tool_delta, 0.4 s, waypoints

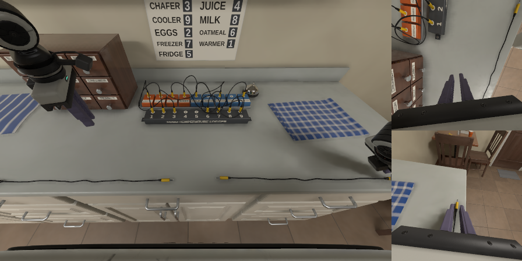R 608 414 171, 71 71 0, 0 0 -100, 17. L -345 320 315, -11 99 12, 32 15 -94, 17. Base. Head 0 50. Camera 450, 0 77 64, 100 0 0

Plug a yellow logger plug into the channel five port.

R498500528500500500483 L401530520499471515500 B500500500
